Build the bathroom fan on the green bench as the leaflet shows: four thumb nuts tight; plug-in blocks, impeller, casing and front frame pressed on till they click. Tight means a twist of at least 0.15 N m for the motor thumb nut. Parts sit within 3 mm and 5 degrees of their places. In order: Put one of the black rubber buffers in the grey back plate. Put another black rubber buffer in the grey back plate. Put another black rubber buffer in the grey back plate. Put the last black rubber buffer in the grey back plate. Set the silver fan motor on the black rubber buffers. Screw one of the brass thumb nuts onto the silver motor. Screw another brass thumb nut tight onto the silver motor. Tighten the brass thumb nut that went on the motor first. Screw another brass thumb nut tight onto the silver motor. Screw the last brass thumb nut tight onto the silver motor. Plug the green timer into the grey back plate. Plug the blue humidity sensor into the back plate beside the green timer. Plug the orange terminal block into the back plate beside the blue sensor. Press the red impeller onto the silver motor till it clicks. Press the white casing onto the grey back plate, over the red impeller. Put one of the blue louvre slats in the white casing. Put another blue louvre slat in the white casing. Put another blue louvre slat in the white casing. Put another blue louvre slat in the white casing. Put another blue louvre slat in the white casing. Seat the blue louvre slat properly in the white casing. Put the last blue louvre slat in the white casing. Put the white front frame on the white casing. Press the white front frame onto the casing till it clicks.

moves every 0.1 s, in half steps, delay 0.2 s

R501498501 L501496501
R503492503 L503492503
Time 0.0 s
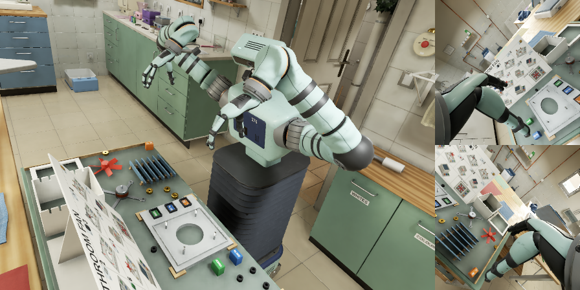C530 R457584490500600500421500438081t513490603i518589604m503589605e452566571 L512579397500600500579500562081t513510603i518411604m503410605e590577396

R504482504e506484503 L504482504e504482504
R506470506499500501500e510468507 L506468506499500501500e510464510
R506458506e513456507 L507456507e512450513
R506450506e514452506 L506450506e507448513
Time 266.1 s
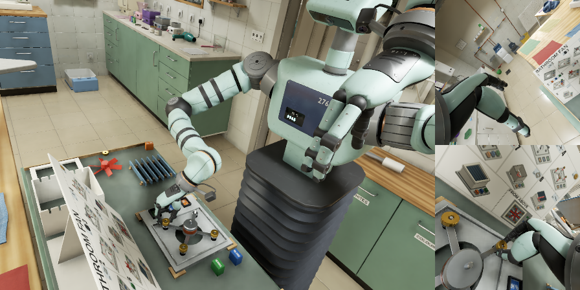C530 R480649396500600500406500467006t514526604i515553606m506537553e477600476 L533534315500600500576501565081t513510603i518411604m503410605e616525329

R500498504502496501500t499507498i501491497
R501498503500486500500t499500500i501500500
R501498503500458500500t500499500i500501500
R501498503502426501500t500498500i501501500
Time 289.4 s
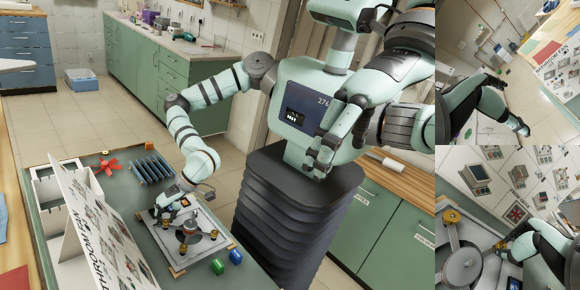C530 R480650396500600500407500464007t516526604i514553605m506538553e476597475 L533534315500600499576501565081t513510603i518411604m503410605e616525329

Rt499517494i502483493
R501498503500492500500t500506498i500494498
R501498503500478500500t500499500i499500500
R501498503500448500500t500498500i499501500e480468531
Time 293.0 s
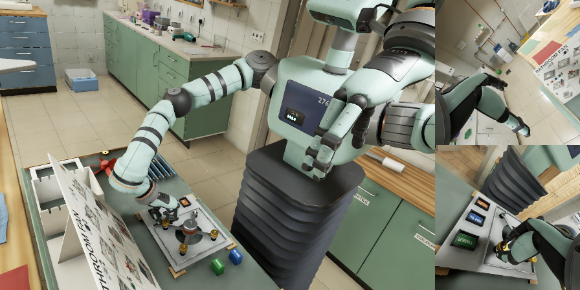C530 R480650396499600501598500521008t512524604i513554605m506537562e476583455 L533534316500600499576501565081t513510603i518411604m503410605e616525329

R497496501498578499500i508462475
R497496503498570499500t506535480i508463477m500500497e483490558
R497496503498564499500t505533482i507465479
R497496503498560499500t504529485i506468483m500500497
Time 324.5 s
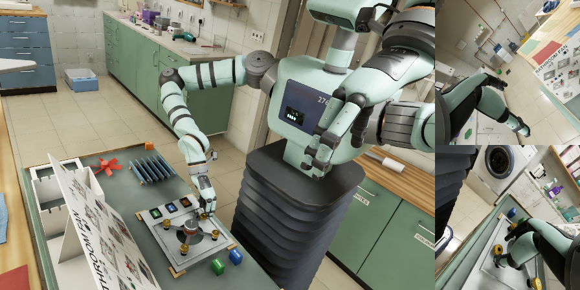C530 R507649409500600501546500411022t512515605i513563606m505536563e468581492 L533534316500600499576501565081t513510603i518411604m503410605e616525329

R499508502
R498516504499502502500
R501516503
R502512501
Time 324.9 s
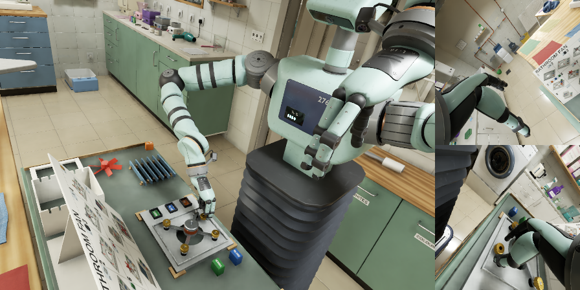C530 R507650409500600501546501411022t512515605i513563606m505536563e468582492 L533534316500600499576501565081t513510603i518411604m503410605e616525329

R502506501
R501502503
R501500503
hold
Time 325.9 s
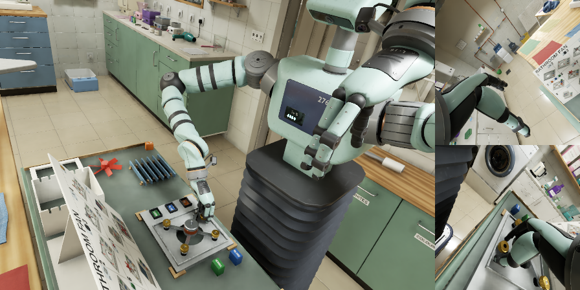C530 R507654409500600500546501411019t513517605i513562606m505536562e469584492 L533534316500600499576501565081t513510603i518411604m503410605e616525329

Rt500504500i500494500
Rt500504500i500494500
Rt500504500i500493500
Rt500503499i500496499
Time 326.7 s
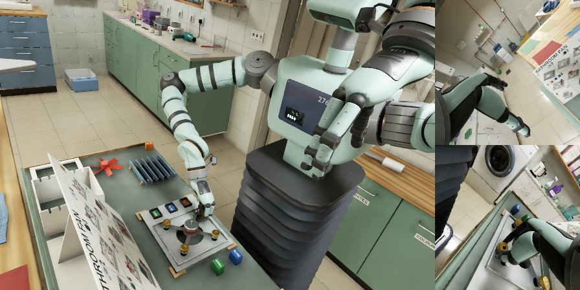C530 R507654409500600500546501411009t513523605i513552605m505536561e469584492 L533534316500600499576501565081t513510603i518411604m503410605e616525329

hold
Rm500500497
hold
R501494503500498500500
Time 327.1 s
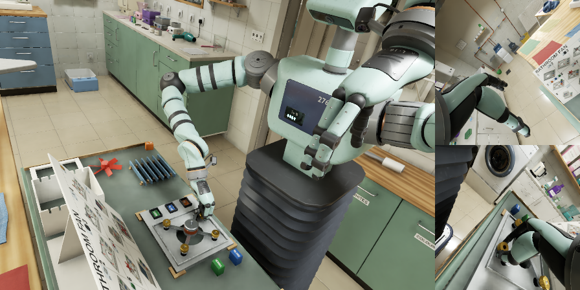C530 R507654409500600500546501411008t512524604i513552605m505536558e469584492 L533534316500600499576501565081t513510603i518411604m503410605e616525329

R501478503500492500500i502488496m500500497
R499464502500486500500
R495464502500478500500
R492468503500472500500
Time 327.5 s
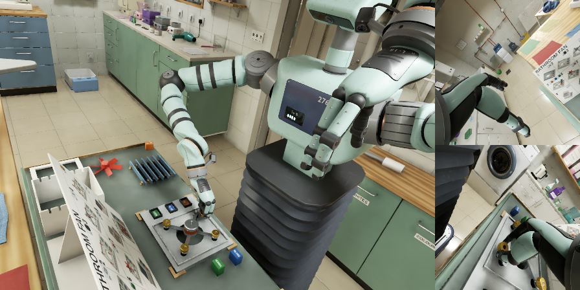C530 R507651409500600500549501413008t512524604i513552605m505537555e468582492 L533534316500600499576501565081t513510603i518411604m503410605e616525329

R490478502500468500500m500501499
R488486503500464500500
R488488503501462498500
R488488503501464498500
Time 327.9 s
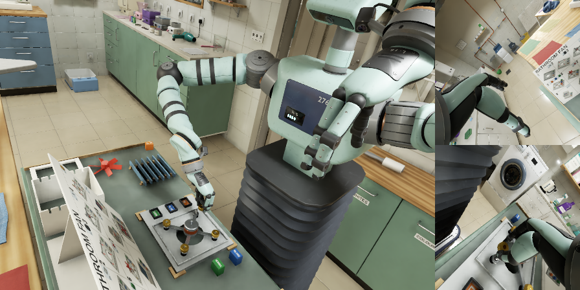C530 R504646410499600500567501426008t512524604i513552605m505537554e466575490 L533534316500600499576501565081t513510603i518411604m503410605e616525329

R489488504500466500500
R489490504500470500500
R492498503500480500500
R497506503500488500500
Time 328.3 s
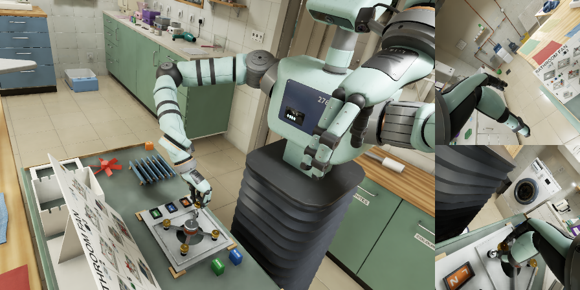C530 R501644410500600500584500446008t512524604i513552605m505538553e466575488 L533534316500600499576501565081t513510603i518411604m503410605e616525329

R499508502500494500500
R501506503
R501502503
hold
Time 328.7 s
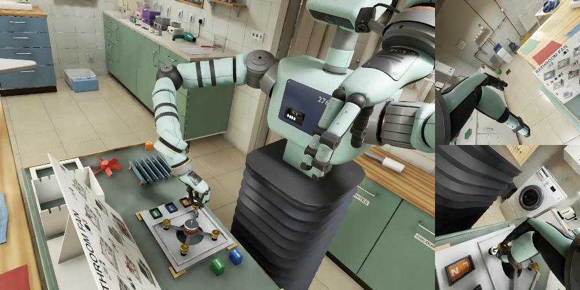C530 R500645410500600500589500454008t512524604i513552605m505538553e467576486 L533534316500600499576501565081t513510603i518411604m503410605e616525329

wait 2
R504498502
R506498501
R506502501
R504504502
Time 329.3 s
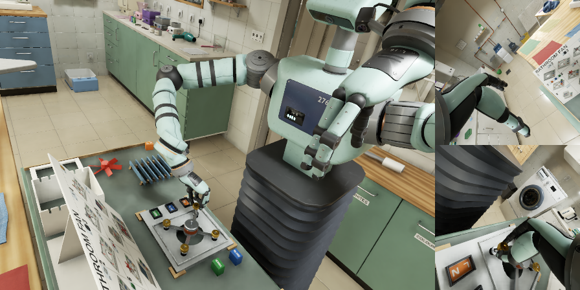C530 R501646410500600500588500453008t512524604i513552605m505538553e467577486 L533534316500600499576501565081t513510603i518411604m503410605e616525329

R501504503
R501502503
R502502501
R502504501
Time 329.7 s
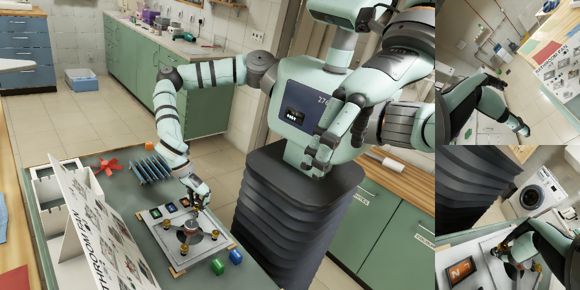C530 R501647410500600500589500453008t512524604i513552605m505538553e467578486 L533534316500600499576501565081t513510603i518411604m503410605e616525329

R501506503
R501506503
R502506501
R502504501t503512497
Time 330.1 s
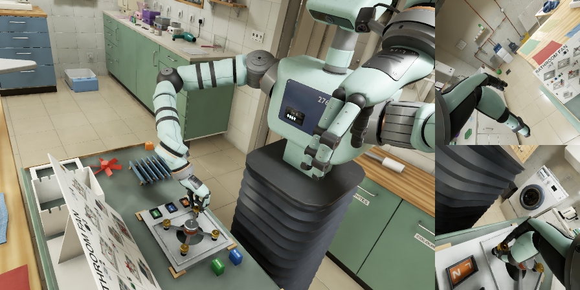C530 R501649410500600500588500453008t512524604i513552605m505538553e467579486 L533534316500600499576501565081t513510603i518411604m503410605e616525329

R501500503
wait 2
R499496502500514500500t502514496i502486496
R497494501500532500500t503516495i503485495
R497494501499546502500i503484494
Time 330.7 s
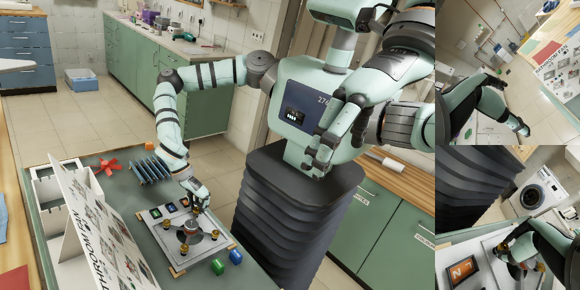C530 R501650410500600500588500453008t513524604i513552605m505538553e467579485 L533534316500600499576501565081t513510603i518411604m503410605e616525329

R497496501499554502500t502515495
R497496501500556500500i502483494
R497496503500556500500
R497496503500558500500
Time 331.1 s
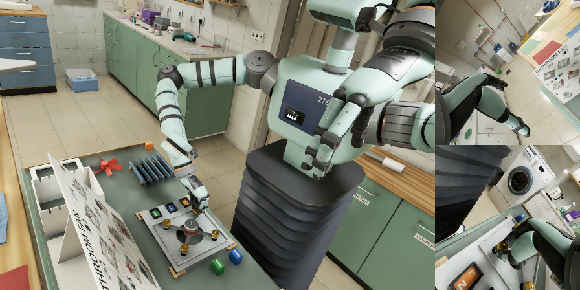C530 R501649410499600500570501428007t513525604i514553605m505537553e467577490 L533534316500600499576501565081t513510603i518411604m503410605e616525329

R498496504498558499500
R498496504497558501500
R498496504499558502500
R498496504499558502500
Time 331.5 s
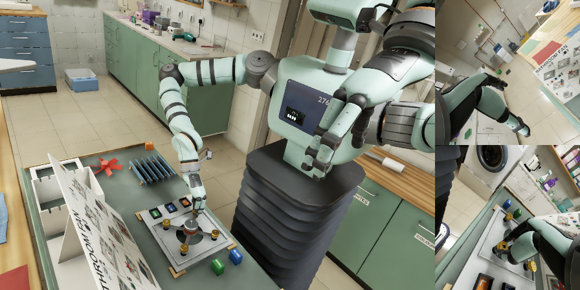C530 R500649410500600501533501406007t514526604i514553606m505537553e467579495 L533534316500600499576501565081t513510603i518411604m503410605e616525329

R500496504499558502500
R500496504499558502500
R500496504499558502500
R500496504499560502500
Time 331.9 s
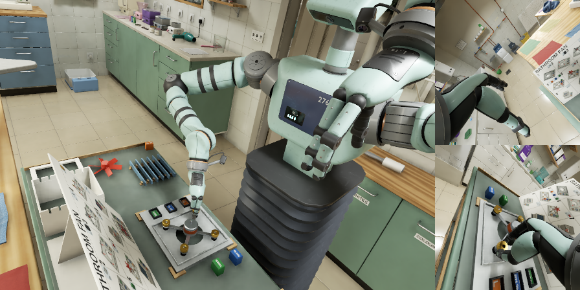C530 R500649410500600500496501400007t514526604i514553606m505537553e472589500 L533534316500600499576501565081t513510603i518411604m503410605e616525329

R502496505499564502500
R502496505501570503500
R505498504502576501500
R505498502502584501500
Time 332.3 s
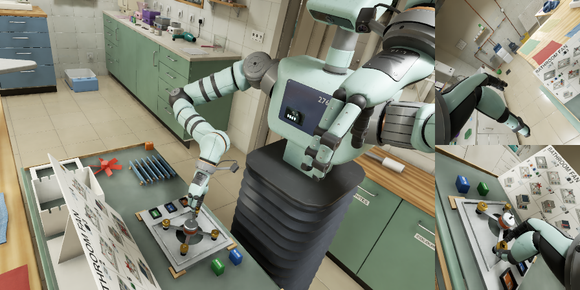C530 R500649411500600500447500415007t514526604i514553606m505537553e478601497 L533534316500600499576501565081t513510603i518411604m503410605e616525329

R505496502501580503500
R505496504501550503500e566556468
R505496504501518503500
hold
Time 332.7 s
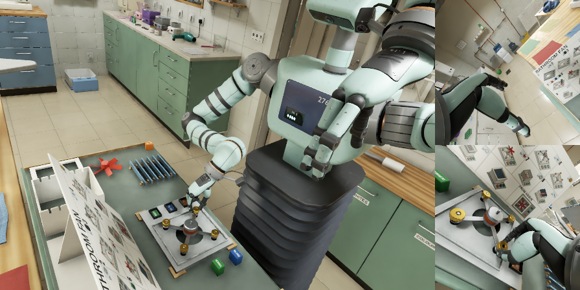C530 R500649411501600500409500459007t513526604i514553606m505538553e493620489 L533534316500600499576501565081t513510603i518411604m503410605e616525329

R503498503
Rt501510497i501486495
R504498502500492500500t500503499i500495499
R504498500501478498500t500499500i500501500
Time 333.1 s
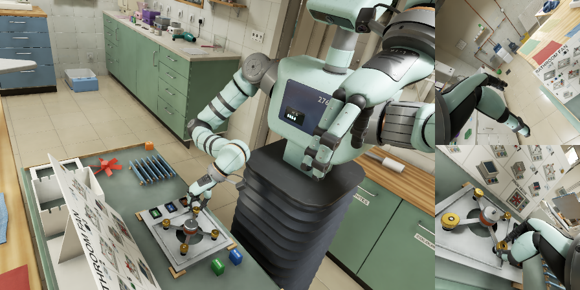C530 R500649411499600500406499467007t513526604i514553606m505538553e497622487 L533534316500600499576501565081t513510603i518411604m503410605e616525329

R502498501501444498500t500499500i501501500
R502498501500410500500t500498500i501501500
R501496503501394498500t500497500i501501500
R500496504501390498500t500496500i500503500e429388543
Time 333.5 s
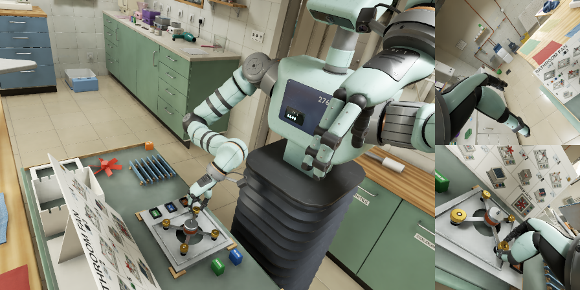C530 R501649410500600500414500448009t513525604i513557606m505538553e489615490 L533534316500600499576501565081t513510603i518411604m503410605e616525329

R501496503501390498500
R501496503501390498500m500499504
R499496502500398496500t499499500i499500499m500499506
R500494500500406496500m500499506e465394454
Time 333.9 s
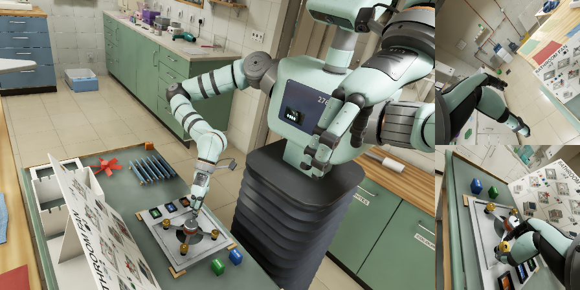C530 R501650411499600501478501402014t513521604i514559606m505538553e473592498 L533534316500600499576501565081t513510603i518411604m503410605e616525329

R498494499499412497500t499499501m500500505
R495494498500418500500m500500502e488448447
R496496498501420498500m500500502
R502494501502408496500
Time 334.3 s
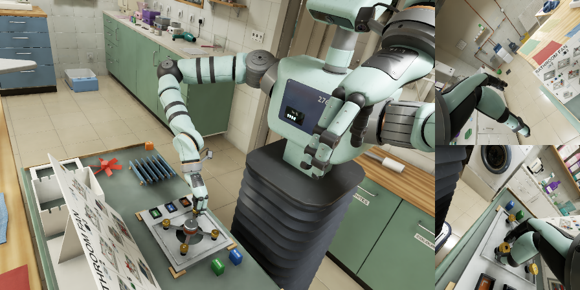C530 R501650411499600501549501413015t513520604i513559605m505536560e466572490 L533534316500600499576501565081t513510603i518411604m503410605e616525329

R504494500499396497500
R504496500501392498500
R504496500503394499500
R503496499503408499500e518502420
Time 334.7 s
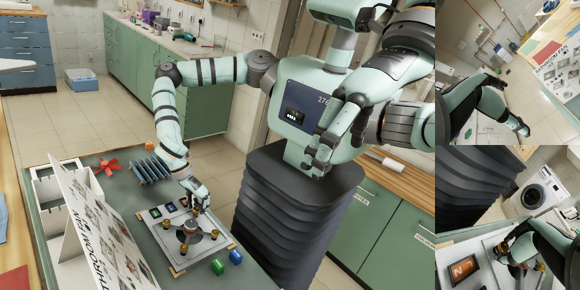C530 R500649411499600500589501454015t512520605i513559605m505536562e466574481 L533534316500600499576501565081t513510603i518411604m503410605e616525329

R503496499500426500500
R502496501500456500500
hold
hold
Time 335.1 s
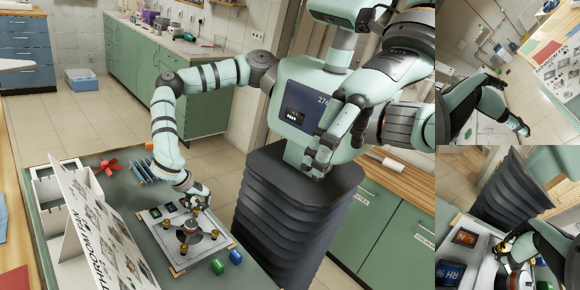C530 R501649410500600500595500530015t512520605i513559605m505536562e470576466 L533534315500600499576501565081t513510603i518411604m503410605e616525329

hold
Rt500503500i500498500
R501498503500504500500t500506500i500496500
R501498503500512500500t500506500i500496500
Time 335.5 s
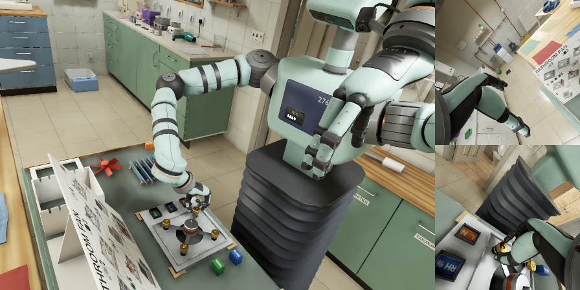C530 R501649410500600500593500536015t512520605i513559605m505536562e470576464 L533534316500600499576501565081t513510603i518411604m503410605e616525329

R501498503500524500500i500495500
R501498503499550502500t501506498i501496499
R502498501499574502500t502518494i502485495m500501499
R499498502500584500500t504528488i504476489m500500497e486492562
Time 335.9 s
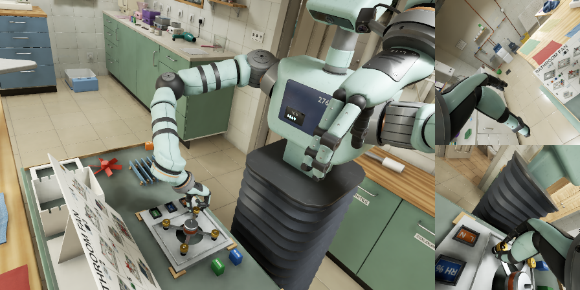C530 R501649410500600500596500527009t512523605i513555605m505536562e470576467 L533534315500600499576501565081t513510603i518411604m503410605e616525329

R499496502498584499500t506536481i506469482
R499496502498578499500t507538478i507466479m500500497
R499496502498570499500t508539478i507465478m500500497
R499496502498564499500t508537479i507466479
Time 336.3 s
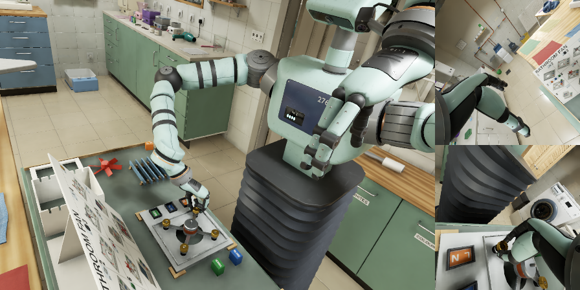C530 R500650410499600501595501469005t511526604i514553605m506536559e467575479 L533534316500600499576501565081t513510603i518411604m503410605e617525329

R498496504500560500500t507534481i506468482m500500497e495470517
R498496504500558500500t506530485i505473486
R498496504500556500500t505526489i504476489m500500498
R500496504498556499500t504522491i503478491m500501498e503516528
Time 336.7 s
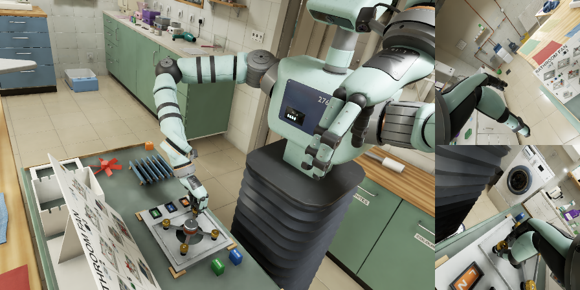C530 R500650410499600501569501427005t512527604i513553605m506536556e465570486 L533534316500600499576501565081t513510603i518411604m503410605e616525329

R502496505498556499500t504520492i503480492
R502496505499558502500t504520493i500480492
R502496505499558502500t507526488i498473486
R502496505499558502500t510534482i501465479
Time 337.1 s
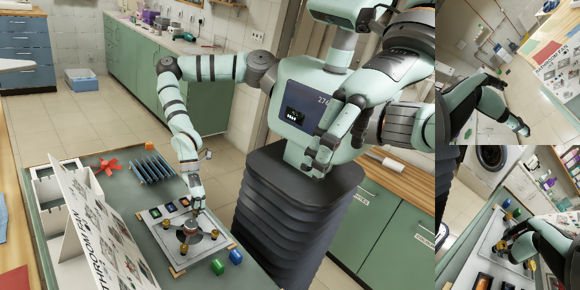C530 R500649410500600501533501405005t510528604i520553605m506537553e466572492 L533534315500600500576501565081t513510603i518411604m503410605e616525329

R500498504499558502500t510533482i504467480
R500498504499558502500t508530485i504470484
R500496504499558502500t507528487i504473487
R502496505500560500500t504525489i504476489
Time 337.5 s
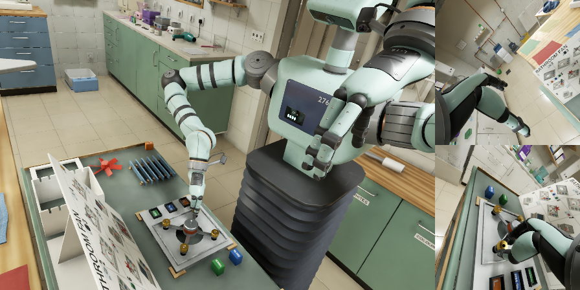C530 R500649411500600500489500401005t512527604i514553605m506537553e470585498 L533534316500600499576501565081t513510603i518411604m503410605e616525329

R502498505500564500500t502522491i503478491
R505498504501570503500t501521492i503479492
R507498503501576503500t501521492i500479491e543572458
R508498501502582501500t505528487i498471484
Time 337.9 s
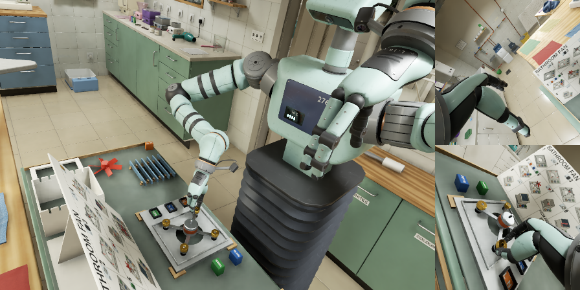C530 R500649411501600500446500416006t516527604i516554605m506537553e475596496 L533534316500600499576501565081t513510603i518411604m503410605e616525329

R506498501502578501500t507530485i501468482
R504496502501550503500t506528486i505472486
Rt504526488i504475488
Rt503524490i504477490
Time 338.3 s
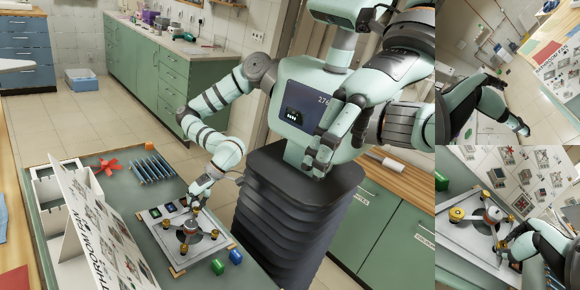C530 R500649411501600499408500460006t514527604i513553605m506537553e487613487 L533534316500600499576501565081t513510603i518411604m503410605e616525329

Rt501522491i504478491
R502498501502498501500t501516494i502483494
R503498499502492501500t500506498i500494498
R503498499500480500500t500499500i501500500
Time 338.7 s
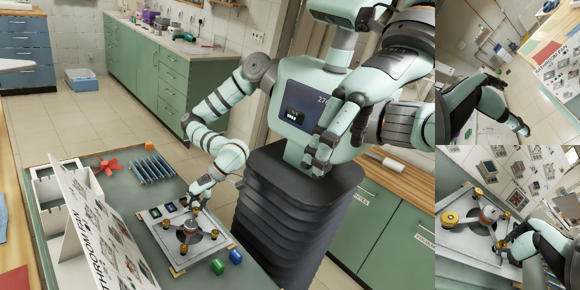C530 R500649411500600499406500467006t516527604i514554605m506537553e490617486 L533534316500600499576501565081t513510603i518411604m503410605e616525329

R503498499501448498500t500499500i501501500
R502498501501418498500t501498500i501501500e423408536
R501498503501406498500t500498500i500501500
R501496503501402498500t500496500i500502500
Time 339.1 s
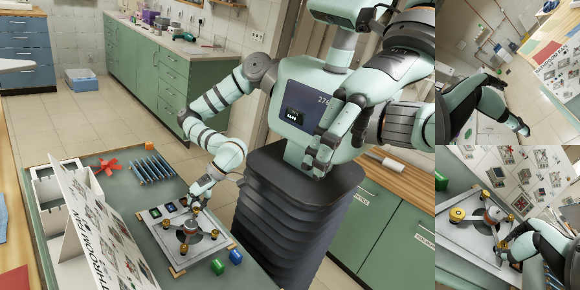C530 R501650411499600500414500449009t516526604i513556605m506537553e484610488 L533534316500600499576501565081t513510603i518411604m503410605e616525329

R501494503499400497500e456406535
R501496503499400497500t499496500m500499503
R501498503499400497500t498498500i499500500m500500505
R501496503500404496500t497499500m500500505
